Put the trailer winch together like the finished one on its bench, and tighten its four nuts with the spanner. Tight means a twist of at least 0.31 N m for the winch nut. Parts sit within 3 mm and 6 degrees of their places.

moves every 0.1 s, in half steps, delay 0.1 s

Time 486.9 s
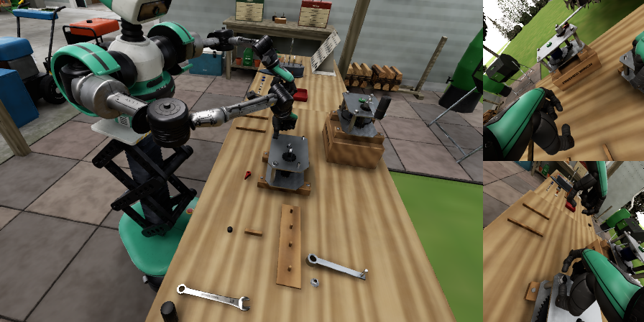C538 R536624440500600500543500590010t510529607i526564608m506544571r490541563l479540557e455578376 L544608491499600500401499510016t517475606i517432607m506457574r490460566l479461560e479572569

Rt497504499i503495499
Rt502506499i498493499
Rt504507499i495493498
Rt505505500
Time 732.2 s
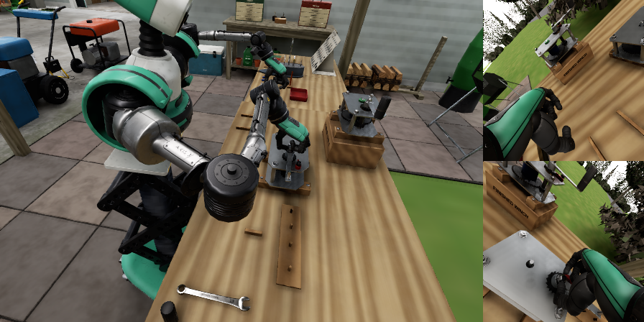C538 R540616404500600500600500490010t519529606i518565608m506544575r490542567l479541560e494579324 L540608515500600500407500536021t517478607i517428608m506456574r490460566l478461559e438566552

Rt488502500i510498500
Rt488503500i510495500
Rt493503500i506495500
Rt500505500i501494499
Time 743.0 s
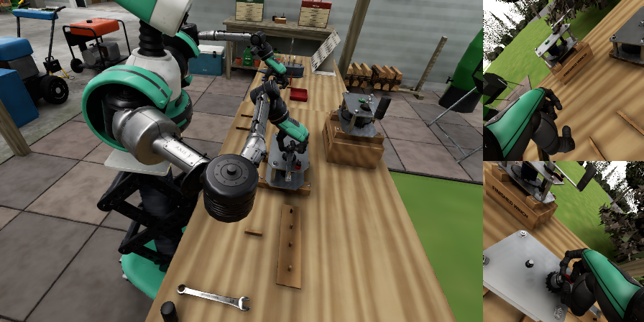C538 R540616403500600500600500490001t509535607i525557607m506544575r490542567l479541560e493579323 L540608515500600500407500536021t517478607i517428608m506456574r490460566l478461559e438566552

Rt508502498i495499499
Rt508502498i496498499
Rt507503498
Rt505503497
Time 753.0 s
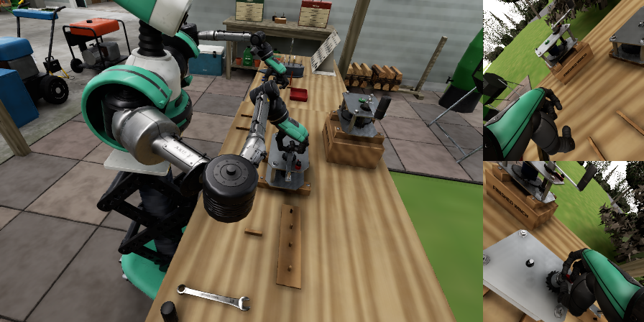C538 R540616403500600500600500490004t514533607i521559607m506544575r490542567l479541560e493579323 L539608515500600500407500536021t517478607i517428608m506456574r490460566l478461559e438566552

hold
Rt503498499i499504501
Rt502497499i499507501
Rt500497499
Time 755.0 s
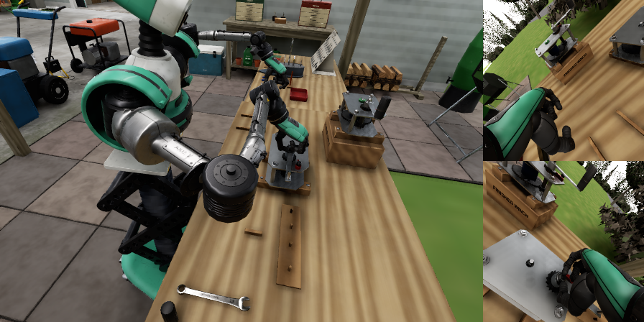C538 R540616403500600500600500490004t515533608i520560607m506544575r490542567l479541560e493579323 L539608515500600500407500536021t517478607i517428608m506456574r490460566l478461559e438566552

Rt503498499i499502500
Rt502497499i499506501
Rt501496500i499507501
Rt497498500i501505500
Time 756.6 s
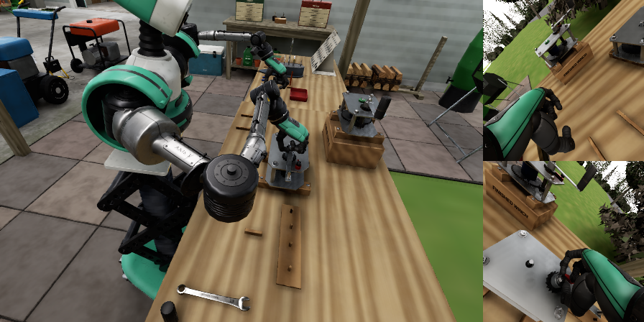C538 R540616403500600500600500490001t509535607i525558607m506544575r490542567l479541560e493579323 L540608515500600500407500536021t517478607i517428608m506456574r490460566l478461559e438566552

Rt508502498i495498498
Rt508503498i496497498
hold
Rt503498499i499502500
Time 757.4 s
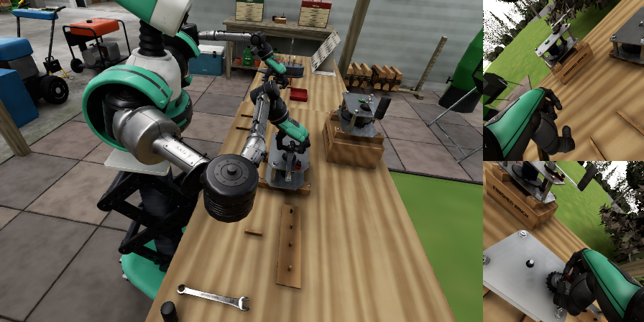C538 R541616403500600500600500490010t519529606i518564607m506544575r490542567l479541560e493579323 L540608515500600500407500536021t517478607i517428608m506456574r490460566l478461559e438566552

Rt489501500i509498500
Rt488503500i511496500
Rt492504500i507495500
Rt498505500i502495499
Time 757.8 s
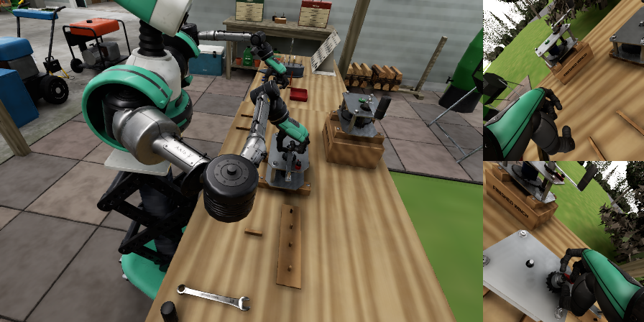C538 R540616403500600500600500490008t507530606i529563608m506544575r490542567l479541560e493579323 L540608515500600500407500536021t517478607i517428608m506456574r490460566l478461559e438566552

Rt503507499i497493498
Rt505507499i496493498
Rt504504499i496495499
Rt505503499i497498499
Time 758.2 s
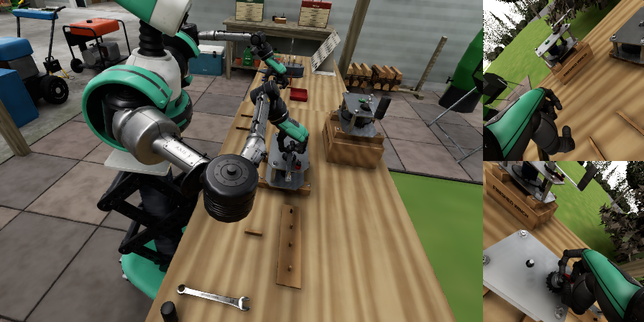C538 R540616403500600500600500490000t507536606i528557607m506544575r490542567l479541560e493579323 L540608515500600500407500536021t517478607i517428608m506456574r490460566l478461559e438566552

Rt505502499i496498499
Rt506502499
Rt507502499i496499499
Rt508502498i496499498
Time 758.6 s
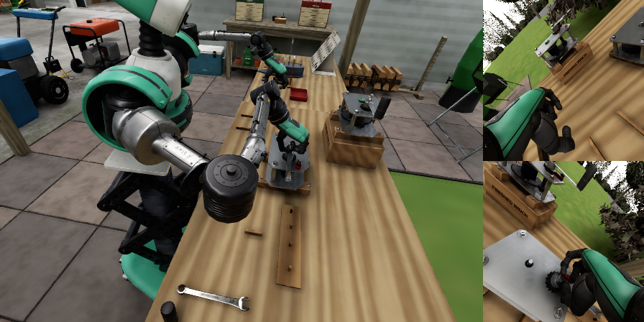C538 R541616403500600500600500490001t510535607i524558607m506544575r490542567l479541560e493579323 L540608515500600500407500536021t517478607i517428608m506456574r490460566l478461559e438566552

Rt509502498i496499498
Ri497498499
Rt507503498
Rt504497500i499503501
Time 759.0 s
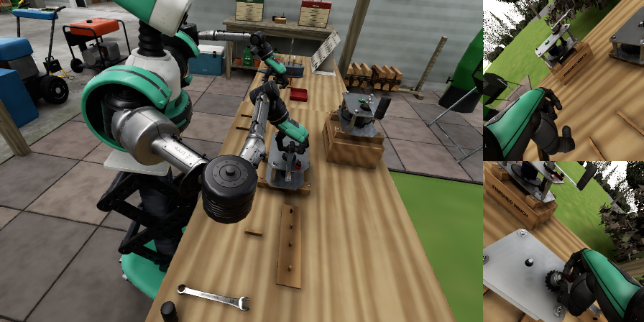C538 R540616403500600500600500490004t516533607i519559607m506544575r490542567l479541560e493579323 L539608515500600500407500536021t517478607i517428608m506456574r490460566l478461559e438566552

Rt503496499i499506500
Rt502496499i499507500
Rt497498500i503504500
Rt491500500i508500500
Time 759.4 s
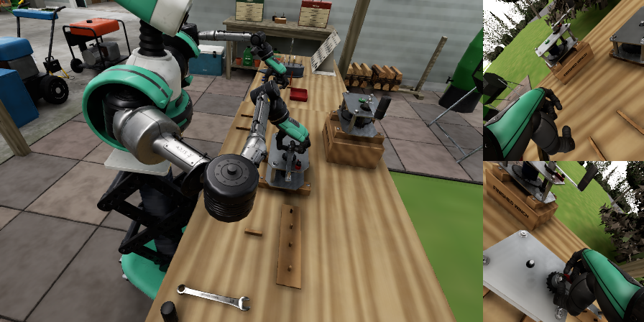C538 R541616404500600500600500490011t518529606i518566607m506544575r490542567l479541560e493579324 L540608515500600500407500536021t517478607i517428608m506456574r490460566l478461559e438566552

Rt488502500i511496500
Rt489503500i508495500
Rt495504500i503495500
Rt501506500i498494499
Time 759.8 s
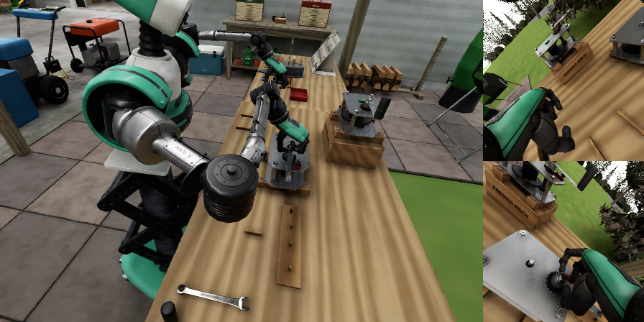C538 R540616403500600500600500490006t505532606i529561608m506544575r490542567l479541560e493579323 L540608515500600500407500536021t517478607i517428608m506456574r490460566l478461559e438566552

Rt505507499i496493498
Rt506505499
Ri498497499
Rt505502499i498498499
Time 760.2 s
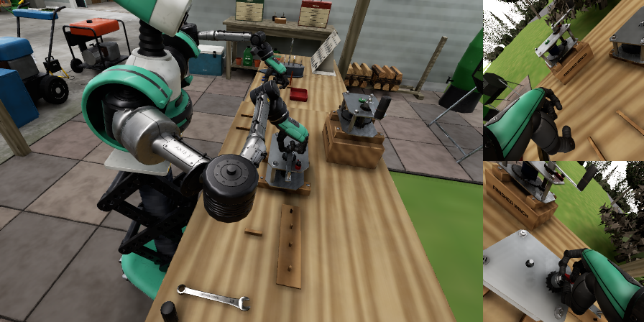C538 R540616403500600500600500490000t508536607i527557607m506544575r490542567l479541560e493579323 L540608515500600500407500536021t517478607i517428608m506456574r490460566l478461559e438566552

Rt505502499i496499499
Rt507502499i496499499
Rt508502498i496499498
Rt508502498i496498499
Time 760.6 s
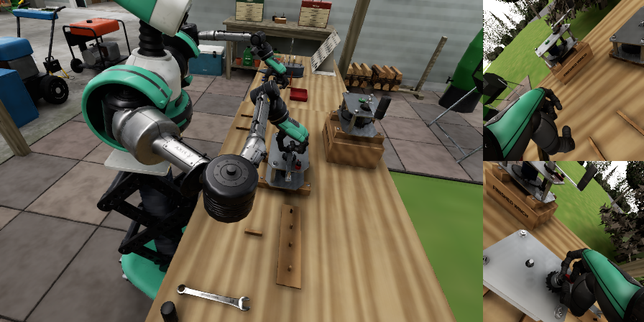C538 R540616403500600500600500490002t510534607i523558607m506544575r490542567l479541560e493579323 L540608515500600500407500536021t517478607i517428608m506456574r490460566l478461559e438566552

Rt507503498i496498499
Rt506503498
Rt503498499i498502500
Rt503497499i499505500
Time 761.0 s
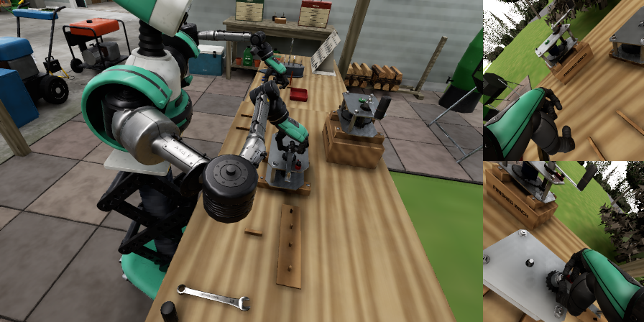C538 R540616403500600500600500490005t517532607i518560607m506544575r490542567l479541560e493579323 L540608515500600500407500536021t517478607i517428608m506456574r490460566l478461559e438566552

Rt502496499i499507500
Rt499497500i501505500
Rt493499500i506501500
Rt488502500i510497500
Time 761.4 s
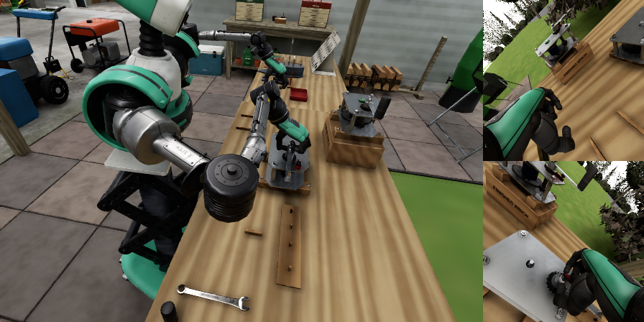C538 R541616403500600500600500490012t518528606i519566607m506544575r490542567l479541560e493579324 L540608515500600500407500536021t517478607i517428608m506456574r490460566l478461559e438566552

Rt488503500i510495500
Rt493504500i506495500
Rt499505500i500495500
R500500500t504507499i497493498
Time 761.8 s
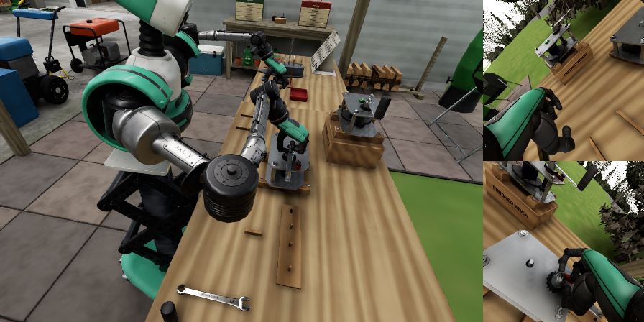C538 R541616403500600500600500490005t505532606i530561607m506544575r490542567l479541560e493579323 L540608515500600500407500536021t517478607i517428608m506456574r490460566l478461559e438566552

Rt505507499i496493498
Rt505504500i497496499
Rt505502499i497498499
Rt506502499i497498499
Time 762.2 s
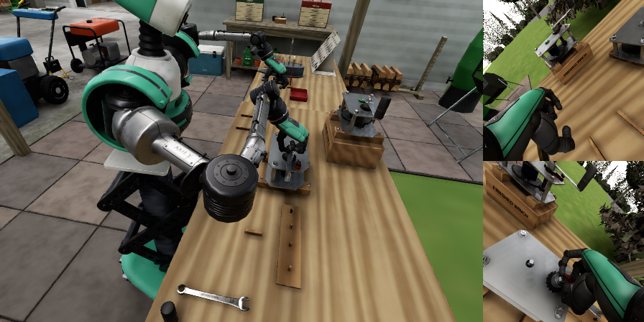C538 R540616403500600500600500490000t508536607i527557607m506544575r490542567l479541560e493579323 L540608515500600500407500536021t517478607i517428608m506456574r490460566l478461559e438566552

Rt506501498i496499498
Rt507502498i496499498
Rt508502498i496499498
Rt508503498i496498499
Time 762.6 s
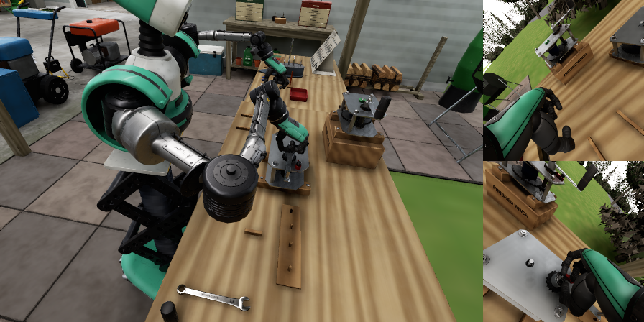C538 R540616403500600500600500490003t512534607i522559607m506544575r490542567l479541560e493579323 L539608515500600500407500536021t517478607i517428608m506456574r490460566l478461559e438566552

Rt507503498
Ri498497499
Rt502501498i499499499
Rt502499499i499504500
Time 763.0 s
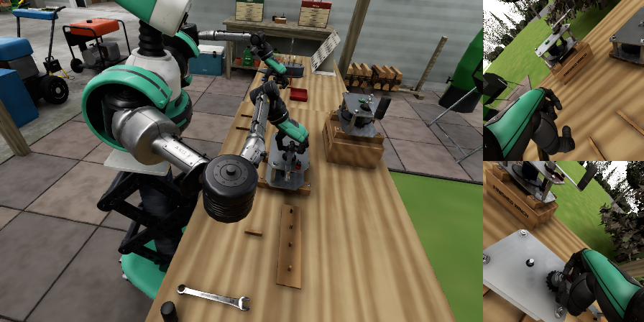C538 R540616403500600500600500490004t517532607i518559607m506544575r490542567l479541560e493579323 L540608515500600500407500536021t517478607i517428608m506456574r490460566l478461559e438566552

Rt502496499i499507500
Ri499506501
Rt500497500
Rt499499500i500501500
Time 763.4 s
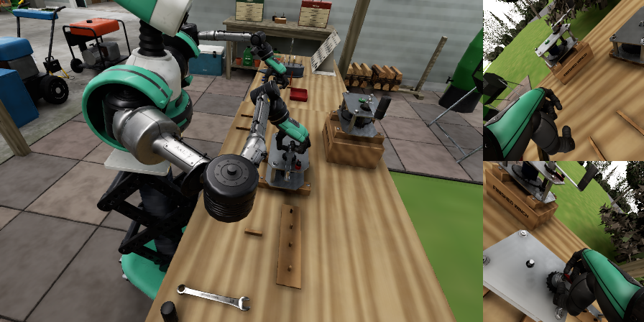C538 R541616403500600500600500490011t519529606i517565608m506544575r490542567l479541560e493579324 L540608515500600500407500536021t517478607i517428608m506456574r490460566l478461559e438566552

Ri501500500
Ri500500501
Rt500499500i500501500
Rt499499500i499501500m500499500r500498499l500499500
Rt499499500
Rt499505500i500495500r500499499l500499500
Rt500505500
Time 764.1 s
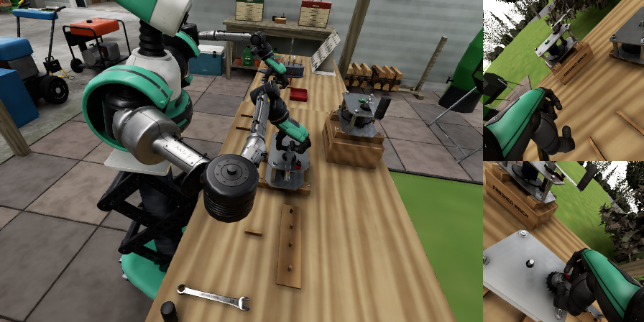C538 R541616403500600500600500490013t517527606i517567608m506544575r490540566l479540560e493579324 L540608515500600500407500536021t517478607i517428608m506456574r490460566l478461559e438566552

Ri501495500
Ri501495500
Rt500501500i500495500
Rt500497500i500499499
Rt500500499i500497498m500500498r500500499l501500499
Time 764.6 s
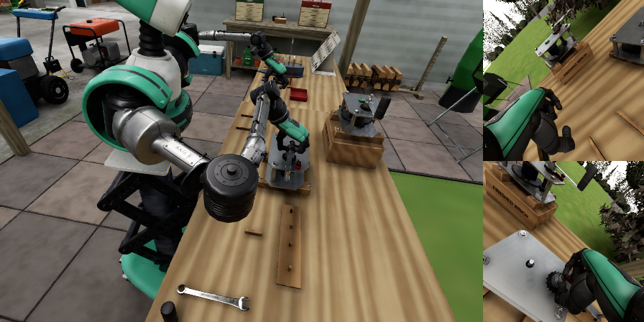C538 R541616403500600500600500490006t517531606i518561608m506543575r490540566l478539560e493579324 L540608515500600500407500536021t517478607i517428608m506456574r490460566l478461559e438566552

Rt501502498i501496497m500500497r500500497l501500497
Rt501503499i501495498m500500497
Rt500503499m500500497r500500497l500500497
Ri501495498m500500497r500500497
Rm500500497l500500498
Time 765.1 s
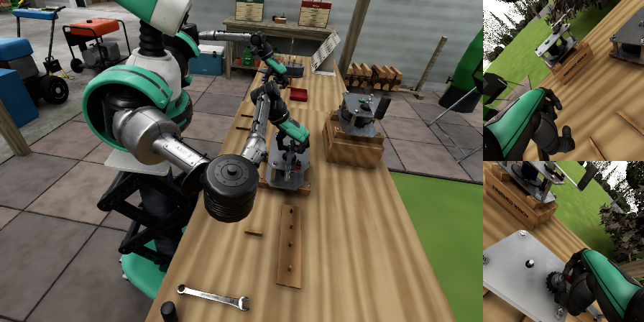C538 R541616403500600500600500490004t518532606i518560608m506543571r490540563l479539557e493579324 L540608515500600500407499536021t517478607i517428608m506456574r490460566l478461559e438566552

Rm500500497r500500497l500501498
Rm500500497l500501498
hold
Rm500501498r500501498l500501498
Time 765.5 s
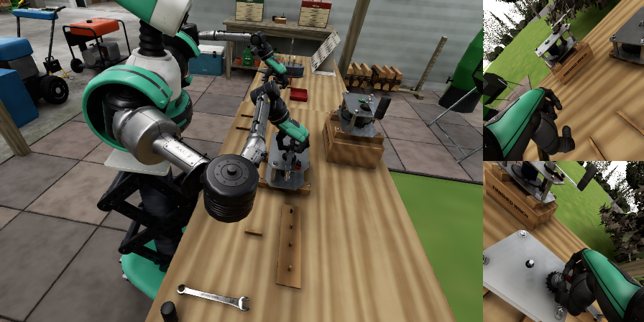C538 R541616403500600500600500490004t518533606i518560608m506543567r490540559l479540554e493579323 L540608515500600500407500536021t517478607i517428608m506456574r490460566l478461559e438566552

hold
hold
Rm500500499r500502499
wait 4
Rt500503499i500498499m500500501r500500501l500500501
Rt500498500i500504500m500500502r500499502l500500502
Ri501505500m500500503r500499502l500499502
Rt496498500i504503500m500500503r500500502l501499502
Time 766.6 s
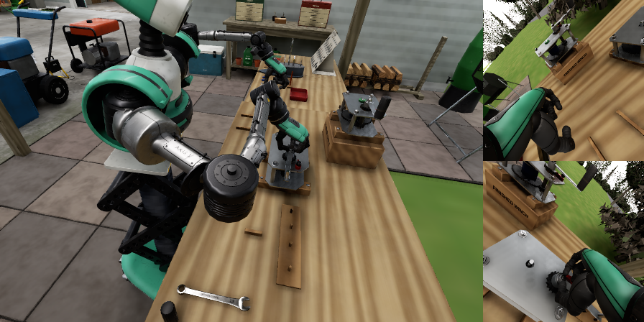C538 R540616403500600500600500490006t518532606i518562608m506544566r490542559l478541553e493579324 L540608515500600500407500536021t517478607i517428608m506456574r490460566l478461559e438566552

R500500500t492500500i508500500r500500502
Rt490502500i510497500m500500502r500500502l500500502
Rt492503500i507495500
Rt497504500i502495500m500500502r500500501l500500501
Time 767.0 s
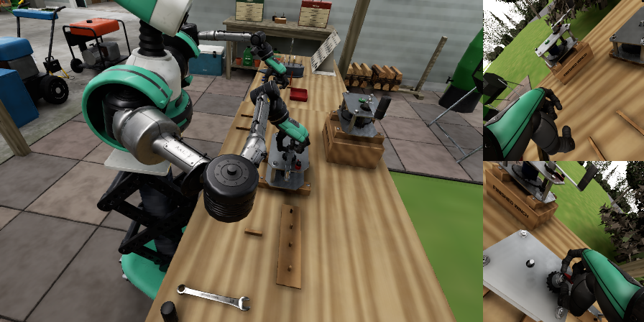C538 R540616403500600500600500490007t510531606i526563608m506544568r490542561l479540555e493579324 L540608515500600500407500536021t517478607i517428608m506456574r490460566l478461559e438566552

Rt502506499i497493499r500500501
Rt505507499i495493498
Rt505505499r500500501
Rt504502499l500500501
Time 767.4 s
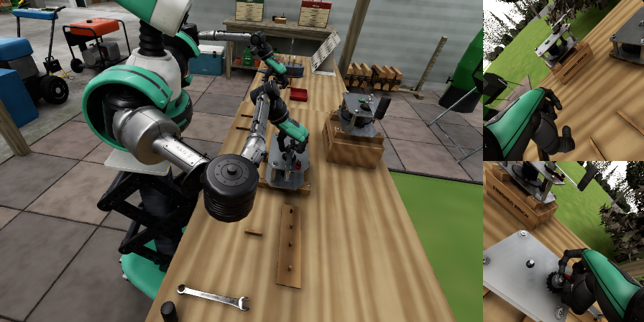C538 R541616404500600500600500490000t509537605i528558609m506544570r490542562l478540556e493579324 L540608515500600500407500536021t517478607i517428608m506456574r490460566l478461559e438566552

Rt505502499i497496497m500500501
Ri496496497
Rt506501499i495496497
Rt507501498i495496497
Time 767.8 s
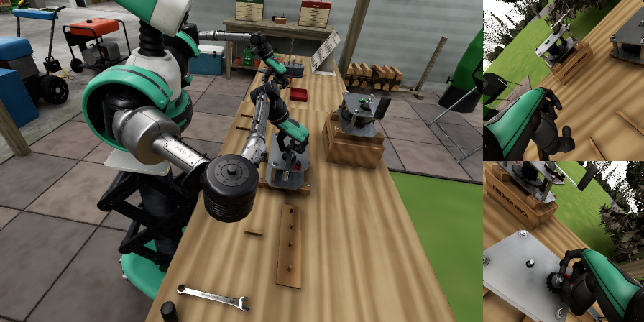C538 R541616403500600500600500490000t510537606i525559609m506544571r490542563l478540557e493579324 L540608515500600500407500536021t517478607i517428608m506456574r490460566l478461559e438566552

Rt507502498i495495497
Rt507503498i497495497
Rr500500501
Rt503498500i499500499
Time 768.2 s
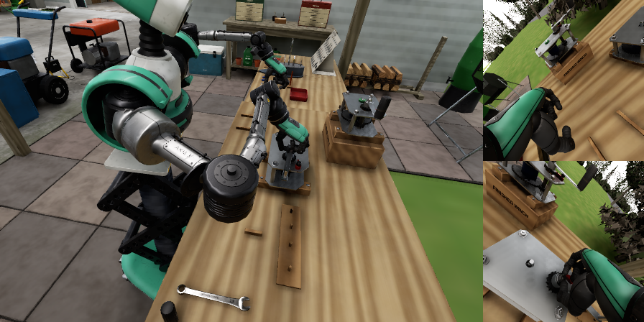C538 R541616403500600500600500490003t517534606i518561609m506544571r490542563l478540557e493579323 L540608515500600500407500536021t517478607i517428608m506456574r490460566l478461559e438566552

Rt502497500i499503500
Rt501497500i499505500
Rt498498500i502504500
Rt493500500i507501500
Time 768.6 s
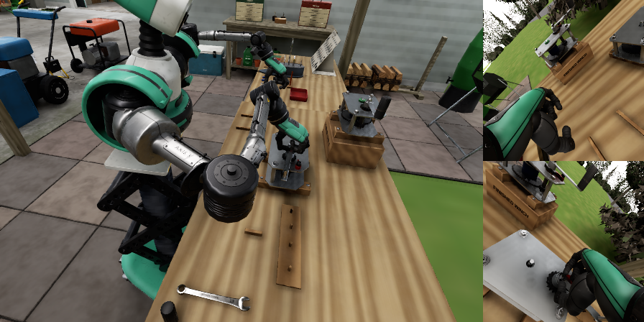C538 R540616403500600500600500490008t519531606i518564609m506544571r490542564l478540557e493579324 L540608515500600500407500536021t517478607i517428608m506456574r490460566l478461559e438566552

Rt489501500i510497500
Rt489502500i509496500
Rt494503500i504495499
Rt500505500i499494499
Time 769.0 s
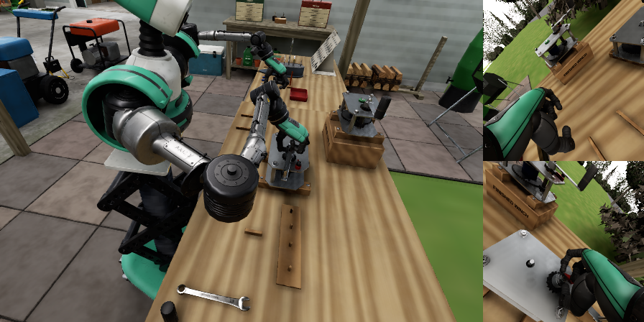C538 R540616403500600500600500490006t507532606i529562609m506544571r490542564l478540557e493579324 L540608515500600500407500536021t517478607i517428608m506456574r490460566l478461559e438566552

Rt505507499i496493498
Rt506506499i496494499
hold
Rt504502499
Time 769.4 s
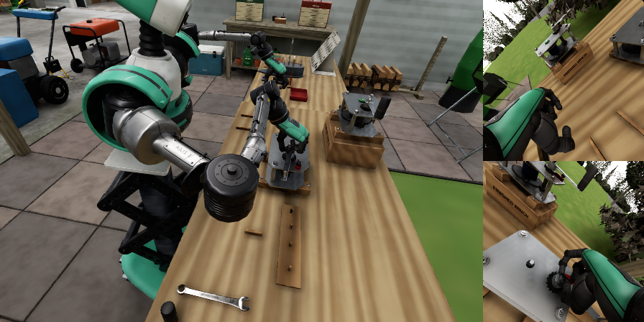C538 R541616404500600500600500490000t509537606i527558609m506544571r490542564l478540557e493579324 L540608515500600500407500536021t517478607i517428608m506456574r490460566l478461559e438566552

Rt505502498i496496497
Rt506502498i495496497
Rt507502498i495496497
Rt507503498i496496497
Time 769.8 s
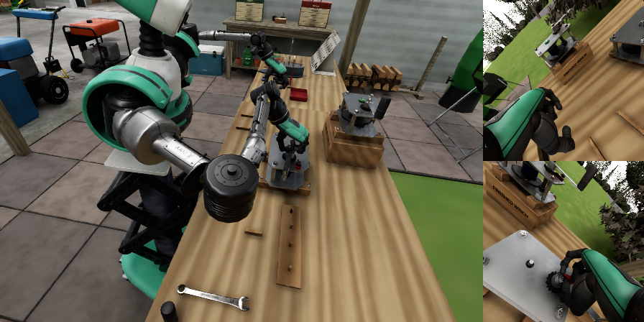C538 R541616403500600500600500490002t511535606i523560609m506544571r490542564l478540557e493579323 L540608515500600500407499536021t517478607i517428608m506456574r490460566l478461559e438566552

Rt507503498i496495497
hold
Rt504498500i499500499
Rt503498500i500502500
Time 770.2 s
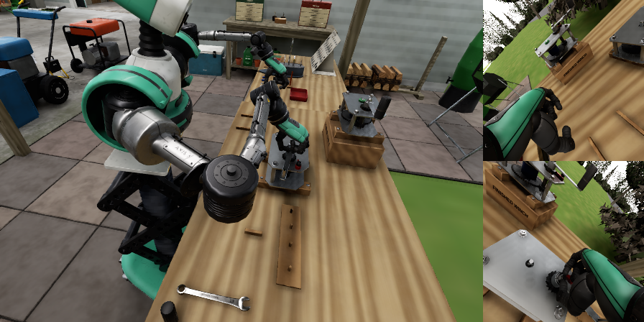C538 R540616403500600500600500490003t517534606i518561609m506544571r490542564l478540557e493579323 L540608515500600500407500536021t517478607i517428608m506456574r490460566l478461559e438566552

Rt502497500i499505500
Rt499497500i500504500
Rt495499500i505502500
Rt490501500i509499500
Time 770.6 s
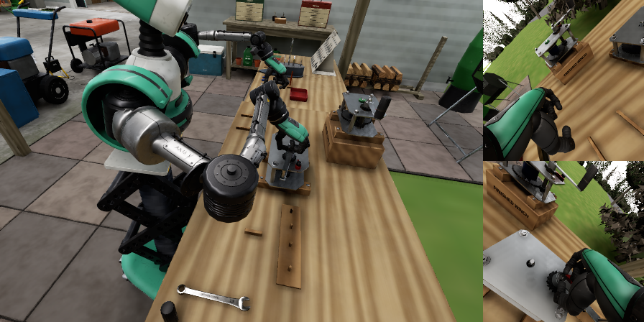C538 R540616404500600500600500490008t519531606i518564609m506544571r490542564l478540557e493579324 L540608515500600500407500536021t517478607i517428608m506456574r490460566l478461559e438566552

Rt489502500i511496500
Rt492503500i506495499
Rt498504500i501494499
Rt503506499i497493498
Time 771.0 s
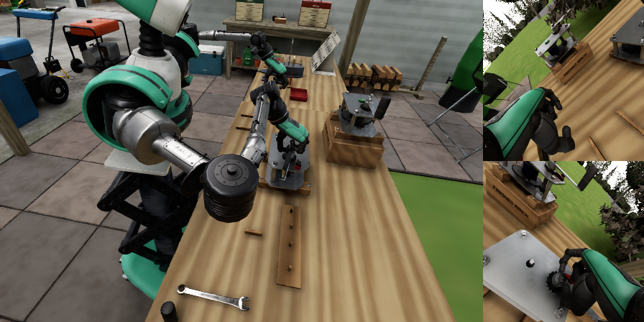C538 R540616403500600500600500490005t507533606i529561609m506544571r490542564l478540557e493579324 L540608515500600500407500536021t517478607i517428608m506456574r490460566l478461559e438566552

Rt505507498i496493498
Rt505504499i496495498
hold
Rt505502499i496496498
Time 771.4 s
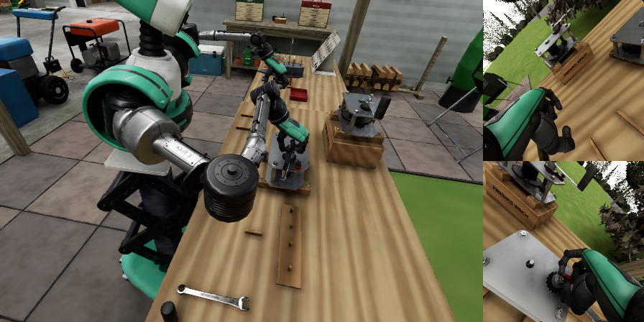C538 R541616403500600500600500490000t509537606i527558609m506544571r490542564l478540557e493579324 L540608515500600500407500536021t517478607i517428608m506456574r490460566l478461559e438566552

Rt506502498i496496497
Rt507502498i495496497
Rt507502498i495496497
Rt507503498i495495497
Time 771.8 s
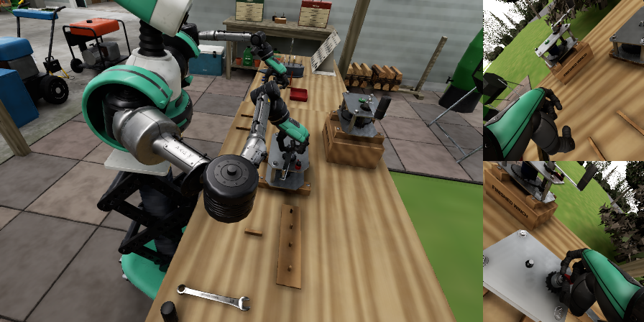C538 R541616403500600500600500490001t511536606i524560609m506544571r490542564l478540557e493579323 L540608515500600500407499536021t517478607i517428608m506456574r490460566l478461559e438566552

Rt507503498
Rt506503498
Rt504498500i500501500
Rt504497500i500504500
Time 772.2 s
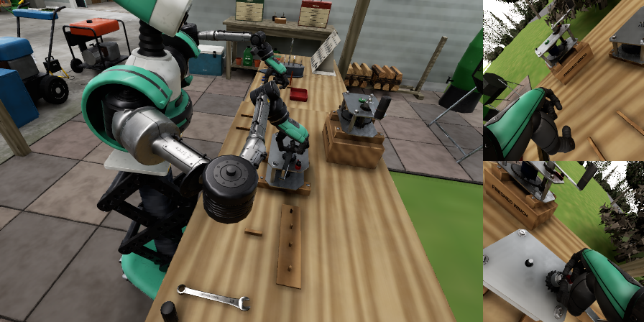C538 R540616403500600500600500490003t516534606i518560609m506544571r490542564l478540557e493579323 L540608515500600500407500536021t517478607i517428608m506456574r490460566l478461559e438566552

Rt502496500i499505500
Rt498498500i503503500
Rt492500500i507500500
Rt488502500i510497499
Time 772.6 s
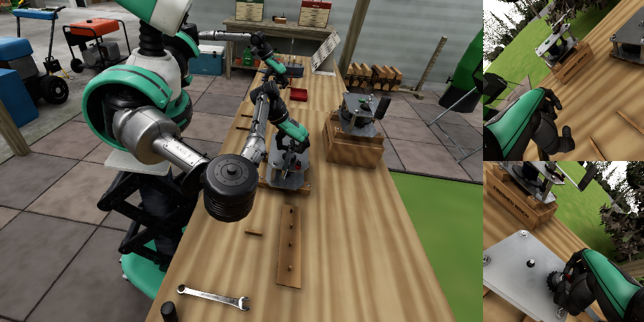C538 R540616404500600500600500490009t517531606i520565609m506544571r490542564l478540557e493579324 L540608515500600500407500536021t517478607i517428608m506456574r490460566l478461559e438566552

Rt490502500i509496499
Rt496504500i504495499
Rt501506499i498494499
Rt504507499i495493499
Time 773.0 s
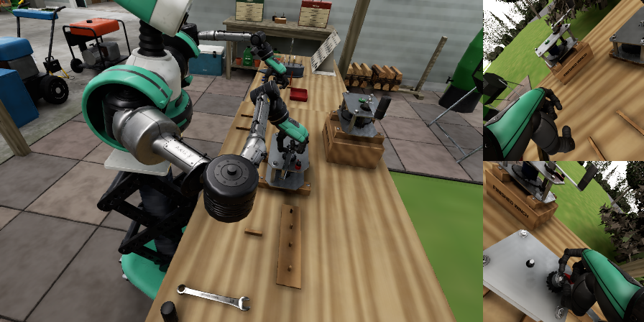C538 R540616403500600500600500490004t506533606i529560608m506544571r490542564l478540557e493579324 L540608515500600500407500536021t517478607i517428608m506456574r490460566l478461559e438566552

Rt505505499
hold
Rt505502499i497495498
Rt505502499i496496497
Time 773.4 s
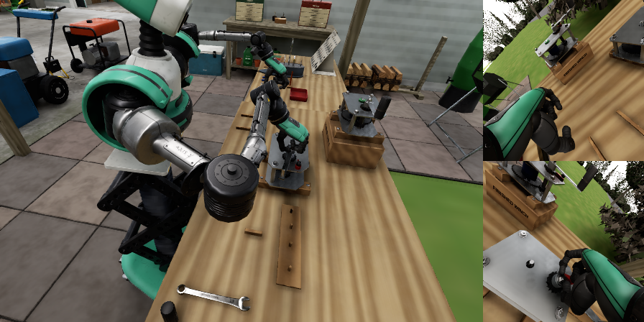C538 R541616403500600500600500490000t509537606i527559609m506544571r490542564l478540557e493579324 L540608515500600500407500536021t517478607i517428608m506456574r490460566l478461559e438566552

Rt506502499i495496497
Rt506502498i495496497
Rt507503498i496495497
Ri497495497
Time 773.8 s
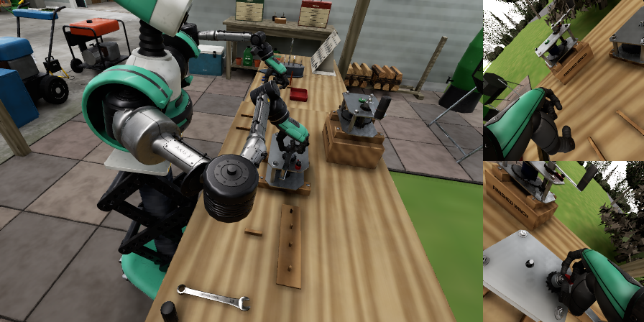C538 R541616403500600500600500490002t513535606i522560610m506544571r490542564l478540557e493579323 L540608515500600500407500536021t517478607i517428608m506456574r490460566l478461559e438566552

Rt505504498
Rt503498500i498500499
Rt503498500i499503499
Rt502497500i499504500
